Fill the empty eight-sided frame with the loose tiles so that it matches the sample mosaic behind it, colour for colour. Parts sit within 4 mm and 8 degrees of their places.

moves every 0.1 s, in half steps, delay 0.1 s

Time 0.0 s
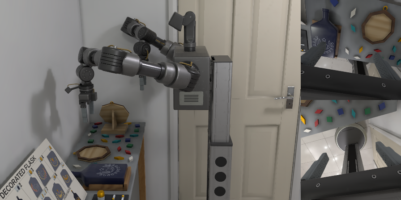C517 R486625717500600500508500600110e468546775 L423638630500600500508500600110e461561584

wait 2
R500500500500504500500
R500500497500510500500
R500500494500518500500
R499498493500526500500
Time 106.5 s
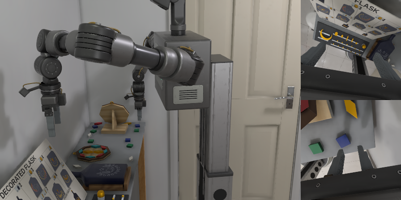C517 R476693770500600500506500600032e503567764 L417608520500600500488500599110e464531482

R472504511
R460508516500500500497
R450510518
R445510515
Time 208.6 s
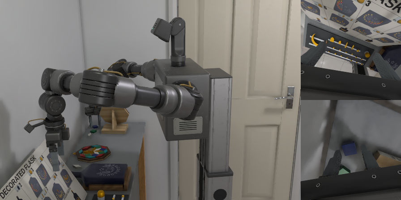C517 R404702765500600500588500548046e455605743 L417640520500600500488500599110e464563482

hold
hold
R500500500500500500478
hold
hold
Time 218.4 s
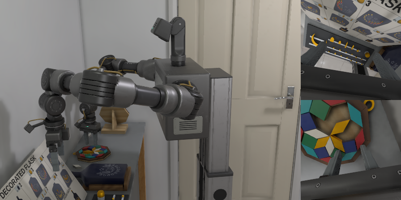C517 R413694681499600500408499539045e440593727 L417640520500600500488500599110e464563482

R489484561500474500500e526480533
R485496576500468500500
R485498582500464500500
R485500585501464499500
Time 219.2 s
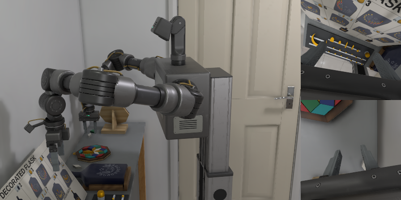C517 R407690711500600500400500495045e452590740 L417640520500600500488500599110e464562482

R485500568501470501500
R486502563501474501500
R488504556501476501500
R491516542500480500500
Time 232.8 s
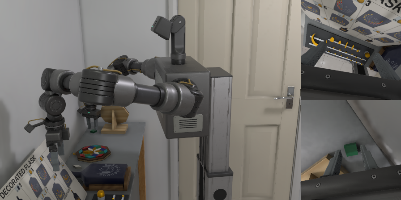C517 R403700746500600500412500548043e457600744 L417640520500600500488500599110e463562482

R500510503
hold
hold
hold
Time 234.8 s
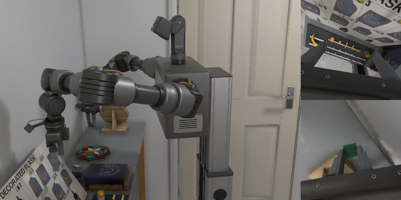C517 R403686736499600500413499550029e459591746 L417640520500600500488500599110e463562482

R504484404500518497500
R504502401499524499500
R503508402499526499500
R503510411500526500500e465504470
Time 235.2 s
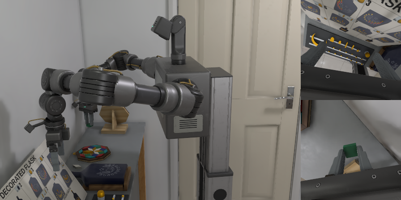C517 R404682716500600501422499562029e453591741 L417640520500600500488500599110e463562482

R502510417500526500500e464502466
R502508422499526501500
R501508424497528500500
R502508431499526499500
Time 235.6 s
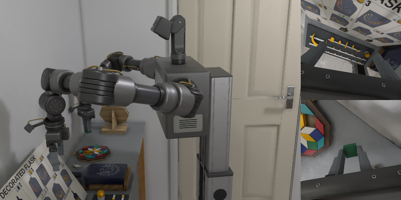C517 R405684699499600501435499576029e446593734 L417640520500600500488500599110e463562482

R504508435500524500500
R502508439500522500500
R502508442499522501500
R502506448499518501500e474494467
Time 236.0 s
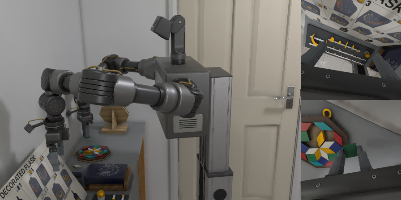C517 R405686685500600501449500586029e440595727 L417640520500600500488500599110e463562482

R502504451500516500500e474484464 Le499500501
R501506458500516500500e476492467
R500512463500514500500
R500518475500510500500
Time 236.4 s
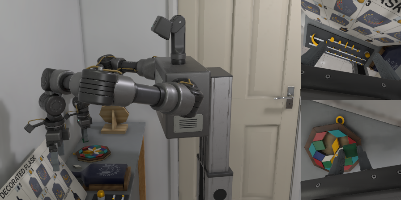C517 R405688675500600500460499592029e435594721 L417640520500600500488500599110e463562482

R503524483500506500500
R503526492
R501524496
R500520497
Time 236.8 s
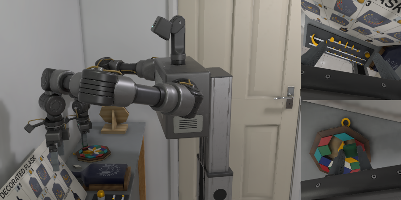C517 R406693672500600501464499593029e434598718 L417640520500600500488500599110e463562482

R500516500
R500510500
R500506500
R500504500
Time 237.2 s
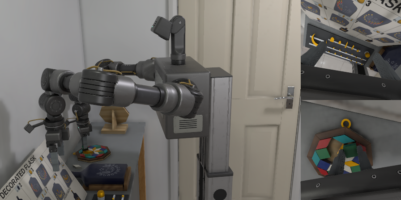C517 R406696672500600501464499593029e434599718 L417640520500600500488500599110e463562482

R500502500500502500500
hold
hold
hold
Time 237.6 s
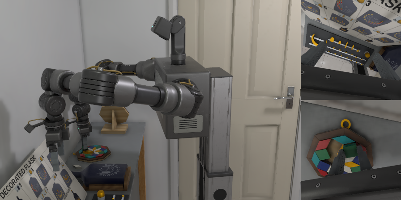C517 R406696672500600501465499594029e434600718 L417640520500600500488500599110e463562482

R501502499500498500500
hold
R501504501
R501504501
R500506500
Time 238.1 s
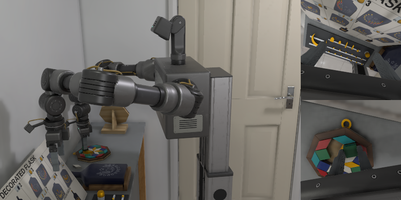C517 R406697672500600501464499593029e434600718 L417640520500600500488500599110e463562482

R500504500
R500504500
hold
hold
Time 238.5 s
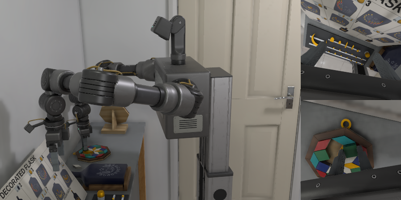C517 R406698672500600501464499593029e434601717 L417640520500600500488500599110e463562482

hold
R500500500
R500502500
R500504500
R500504500
hold
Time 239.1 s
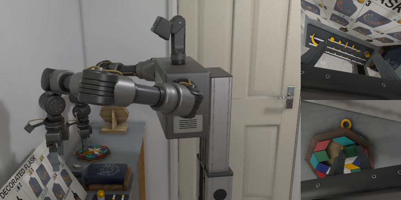C517 R406698672500600501464499593029e434601717 L417640520500600500488500599110e463562482

hold
hold
R500500500500500500514
R500500500500500500508
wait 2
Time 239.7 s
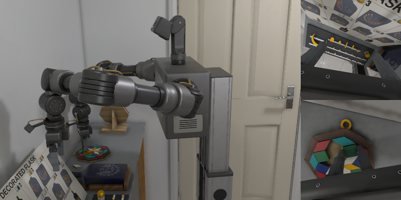C517 R406699672500600501464499593037e434601717 L417640520500600500488500599110e463562482

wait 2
R500492500
R500482500
R499466493
R497456480500496500500
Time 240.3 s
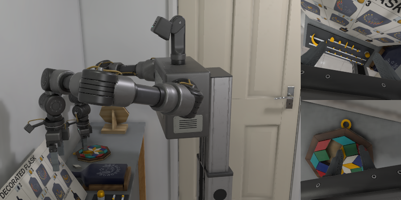C517 R406696672500600501464499593037e434599717 L417640520500600500488500599110e463562482

R491460450500490500500e479474464
R485474422500484500500e467482437
R484488404500480500500e463492419
R483494397500480500500e463498408
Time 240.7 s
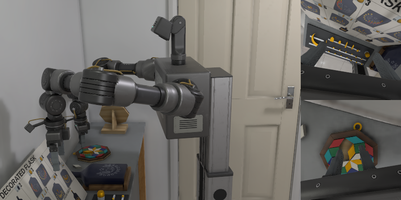C517 R403689660499600500456499590037e428595706 L417640520500600500488500599110e463562482

R484498395500480500500e467500403
R489504397500480500500e473506403
R489500399500480500500e479504404
R487498401500480500500e487500404
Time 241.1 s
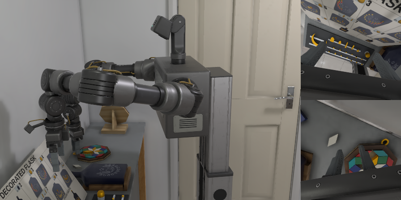C517 R400689638500600501443499582037e422596686 L417640520500600500488500599110e463562482

R488500408500482500500e491500411 Le499496499
R490504418500484500500e497502417
R488502431500486500500
R485496439499486501500
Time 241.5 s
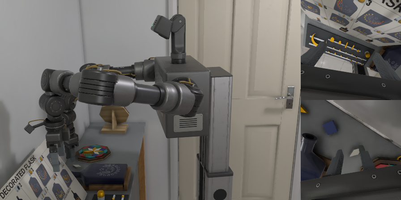C517 R398689619500600501433500574037e421596667 L417640520500600500488500599110e463561482

R491508450499488501500
R493516462499492501500
R493522476
R496524487500498500500
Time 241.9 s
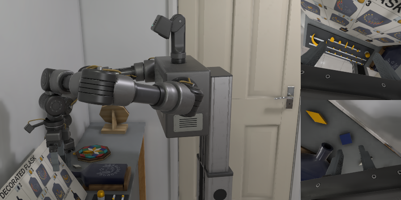C517 R396691609500600500428500569037e422598658 L417640520500600500488500599110e463562482

R497520494
R500514497
hold
hold
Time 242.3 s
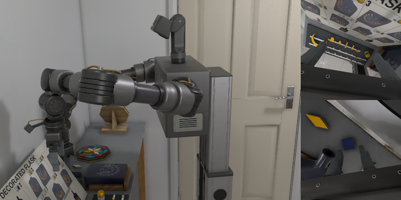C517 R395695608500600500427500569037e423601656 L417640520500600500488500599110e463562482

hold
R500502500
R500508500
R500514497
R501520496
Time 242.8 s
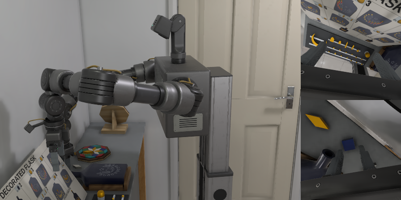C517 R395696608500600500428500569037e423602655 L417640520500600500488500599110e463562482

R501522496
R501520499
R500516500
R500512500
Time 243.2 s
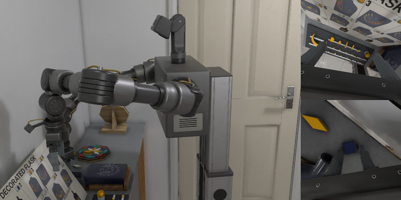C517 R395700607500600500428500569037e423605654 L417640520500600500488500599110e463562482

R501508501
R501506501
hold
hold
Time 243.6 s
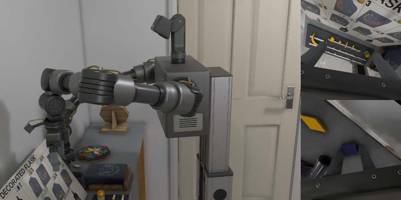C517 R396702607500600500428500569037e424606654 L417640520500600500488500599110e463562482

hold
R500500500500498500487
hold
hold
hold
